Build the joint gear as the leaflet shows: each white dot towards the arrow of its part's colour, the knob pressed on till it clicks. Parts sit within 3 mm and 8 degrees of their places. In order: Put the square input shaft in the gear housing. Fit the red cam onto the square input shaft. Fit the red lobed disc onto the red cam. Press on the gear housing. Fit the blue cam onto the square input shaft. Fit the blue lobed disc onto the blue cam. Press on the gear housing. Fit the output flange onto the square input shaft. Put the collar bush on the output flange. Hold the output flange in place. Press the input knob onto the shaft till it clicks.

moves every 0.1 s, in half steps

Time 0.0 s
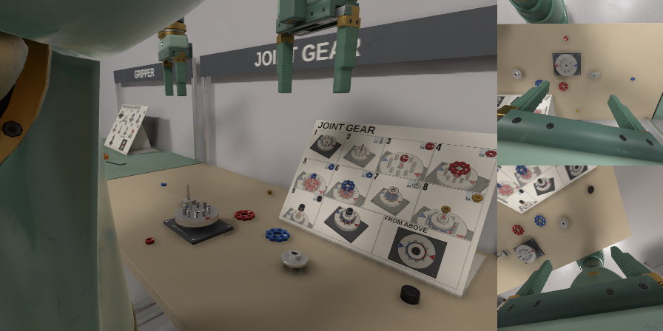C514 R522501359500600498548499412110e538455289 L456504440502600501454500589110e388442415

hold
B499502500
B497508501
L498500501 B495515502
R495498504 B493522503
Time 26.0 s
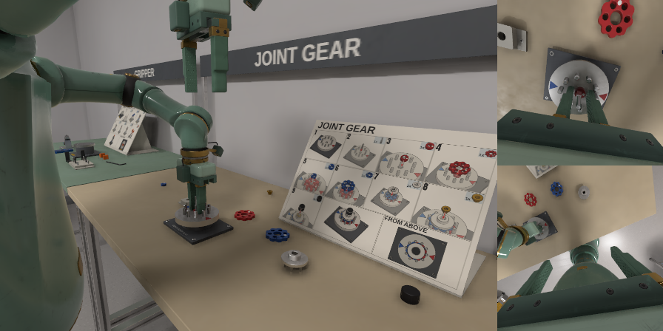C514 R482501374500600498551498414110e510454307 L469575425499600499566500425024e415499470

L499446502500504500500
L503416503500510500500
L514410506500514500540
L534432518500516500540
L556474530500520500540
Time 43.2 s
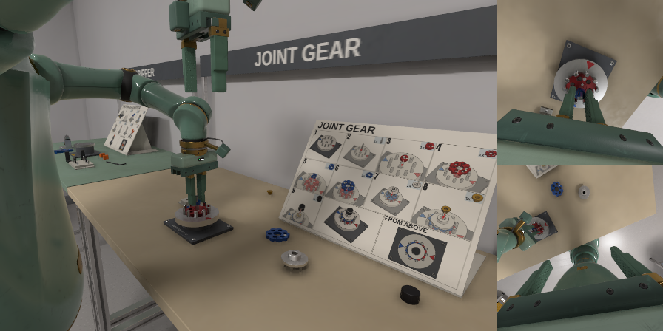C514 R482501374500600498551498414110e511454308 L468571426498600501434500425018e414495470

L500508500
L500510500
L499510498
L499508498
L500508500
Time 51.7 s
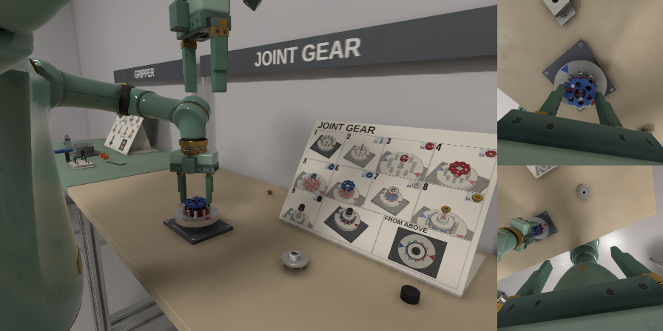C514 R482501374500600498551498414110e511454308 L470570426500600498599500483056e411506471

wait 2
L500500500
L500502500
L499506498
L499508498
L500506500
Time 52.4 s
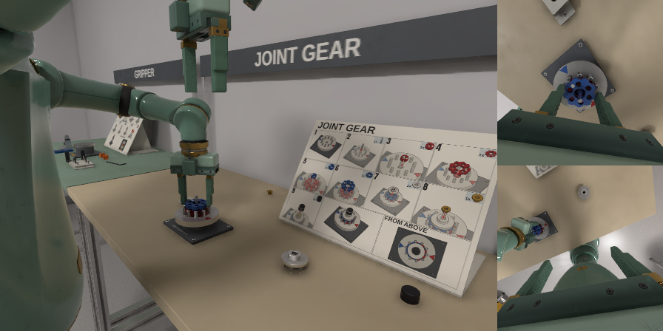C514 R482501374500600498551498414110e511454308 L470571426500600498599500483056e412506470

L500506500
hold
L500502500
hold
hold
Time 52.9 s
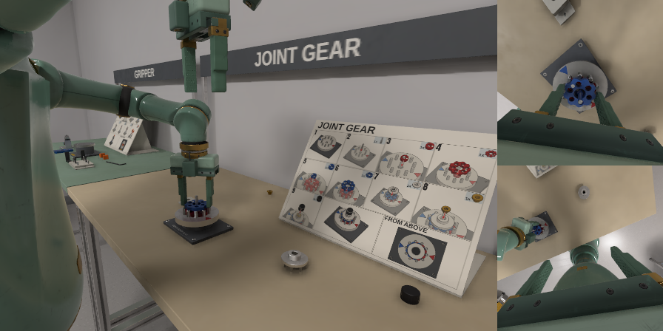C514 R482501374500600498551498414110e511454308 L470572426500600498599500483056e412507470

L500502500500500500514
L500502500500500500506
hold
hold
hold
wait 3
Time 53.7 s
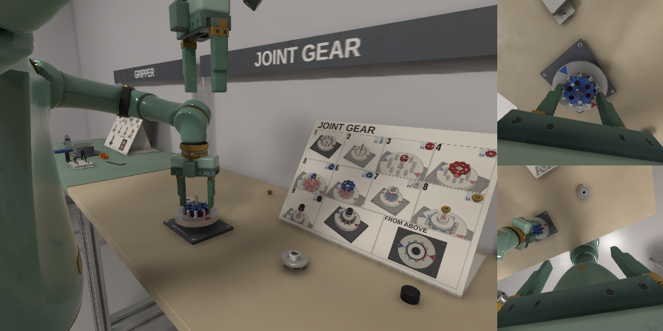C514 R482501374500600498551498414110e511454308 L470572426500600498599500483062e412507470

L498482501
L498466501
L499450498
L499444498
L499454498
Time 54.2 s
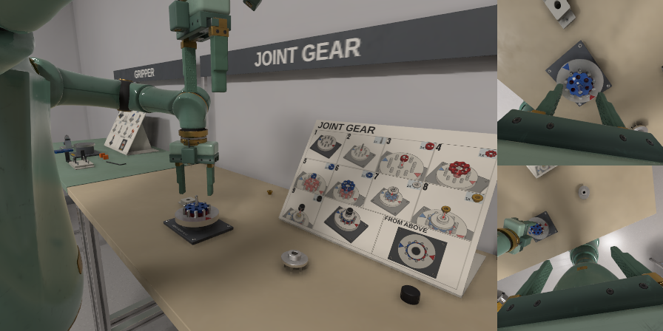C514 R482501374500600498551498414110e511454308 L470563426500600498599500483062e411502471

L500470500
L500484500
hold
hold
hold
B501501499
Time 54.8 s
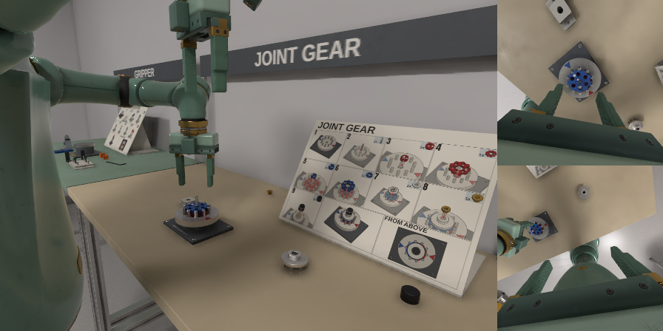C514 R482501374500600498551498414110e511454308 L470559426500600498599500483062e412500471

B505505495
B511510490
B516515486
B520518483
B522520481
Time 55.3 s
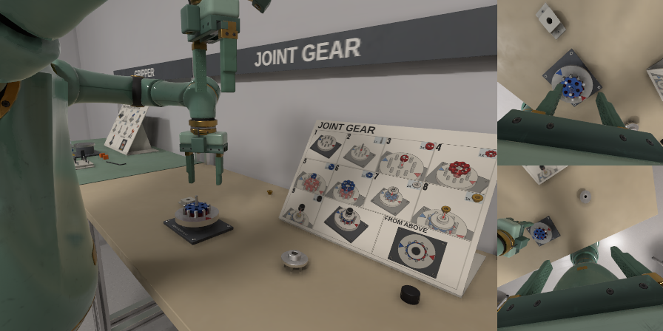C514 R487501379500600498547498412110e512454312 L476559432500600498598500479062e420500479

B522520481
B520519482
B517516485
B512511490
B506506495
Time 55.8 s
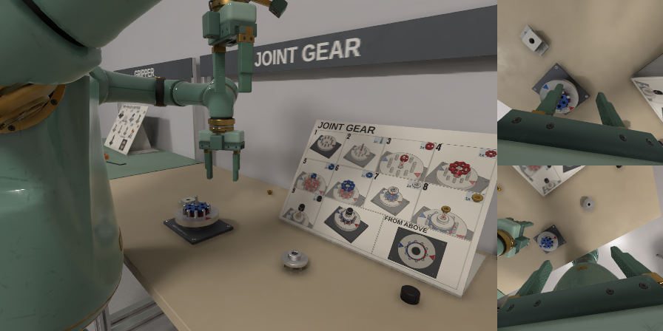C514 R493501387500600498542498409110e514454318 L486559440499600498596500473062e432500490

hold
hold
hold
hold
R498500486 L509504487500500500483
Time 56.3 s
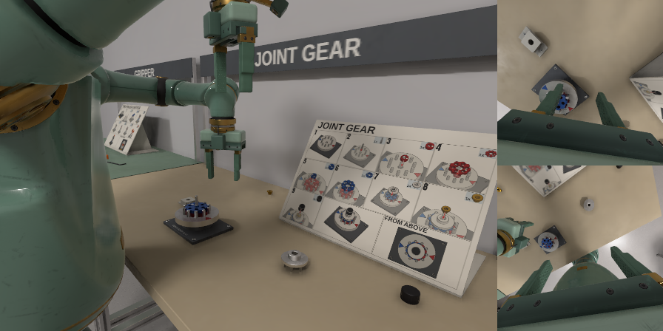C514 R493501387500600498542498409110e514454318 L486559441499600498596500473062e433500491

R495498466 L519506470
R491498438 L536506442500502500500
R490498420 L553506421500506500500
R491500424 L562508408500508500500
R493500438 L563510406500510500500
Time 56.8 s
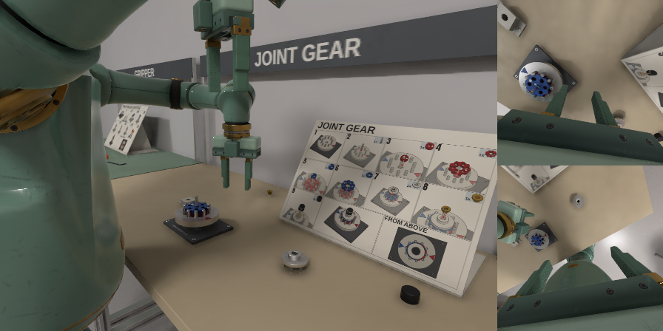C514 R491501372500600499542499409110e515455304 L497561424499600498595501470045e449502480

R495500458 L563512406499512498500
R495498474 L565512405499512498500
R496498487 L565514403499512498500
L565518403499512498500
L565526405499512498500
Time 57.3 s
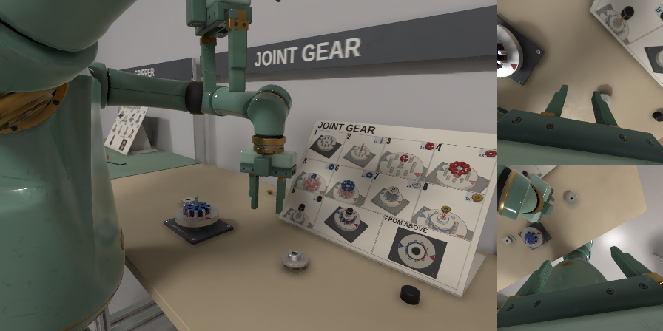C514 R491501365500600498542499409110e515456297 L514565398498600499591501459045e468504455

L560532411499510498500
L547534429499508496500
L532534450
L517530472499502498500
L509522489
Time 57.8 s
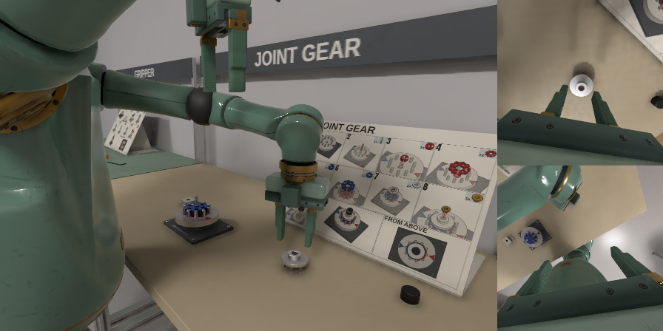C514 R491501365500600498542498409110e515456297 L525574381498600499589501454045e475509434

L503514497
hold
hold
hold
hold
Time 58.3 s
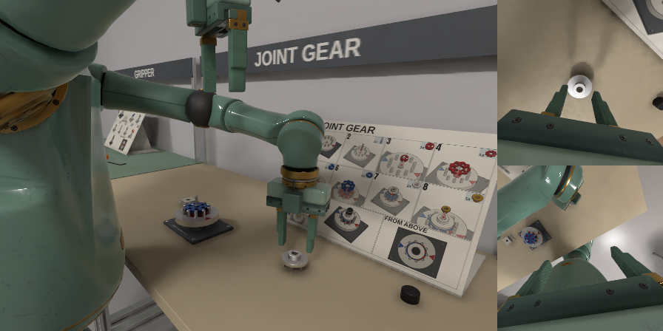C514 R491501365500600498542499409110e515456297 L526576381499600499589500454045e475510433

L498506501
L498514501
L498520501499500498500
L498520499
L498514501
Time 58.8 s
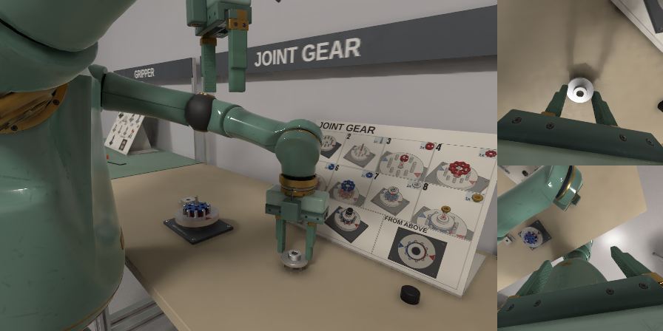C514 R491501365500600498542499409110e515456297 L525580381500600498589500454045e474512433

L498506501
L500502500
hold
L499500498
L498500499500500500460
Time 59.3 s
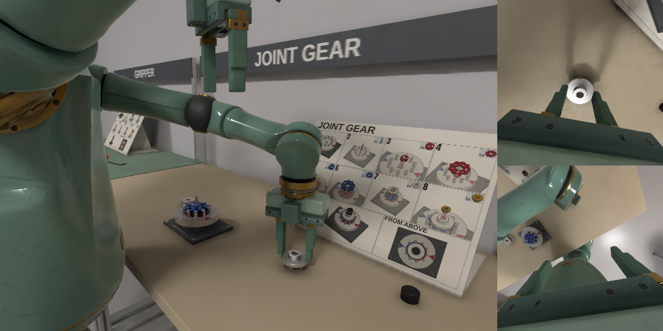C514 R491501365500600498542499409110e515456297 L525581381500600498589500454040e474513433

L498500501500500500460
L500498500500500500475
L500498500
hold
hold
L497482503
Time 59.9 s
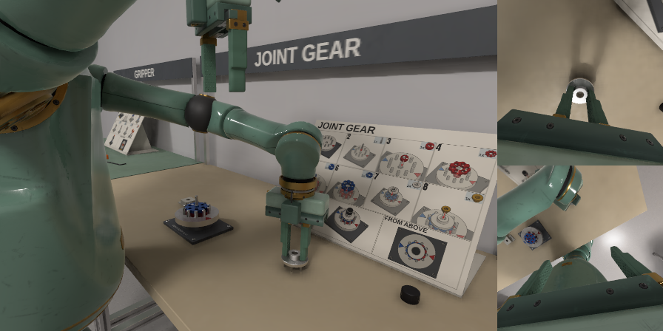C514 R491501365500600498542499409110e515456297 L525581381499600498589500454025e474513433

L491462507500498500500
L472438518500492500500
L451424534501486502500
L433422552501480502500
L422430563499474502500
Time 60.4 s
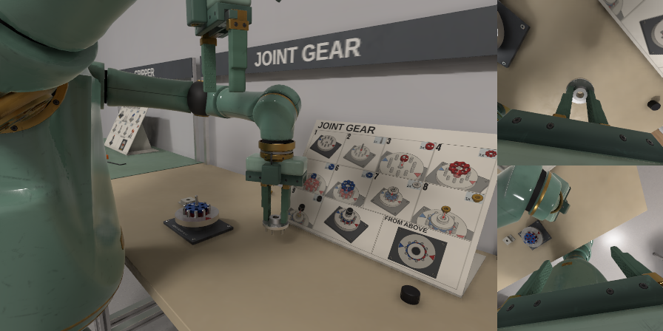C514 R491501365500600498542499409110e515456297 L514563390501600498594499465025e472504447

L415442569499470502500
L414452572501470502500
L412460572501470504500e444494584
L408468573501468504500
L404478574501468502500
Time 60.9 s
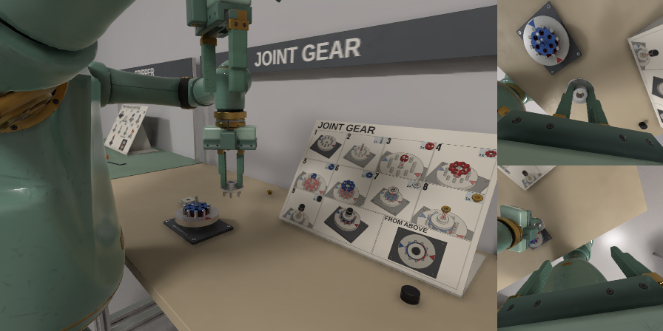C514 R491501365500600498542499409110e515456297 L491552410501600497600499493025e457501472

L404488574501470502500
L408504573501474504500
L417520567501478504500
L440538546501484502500
L467548524501488502500
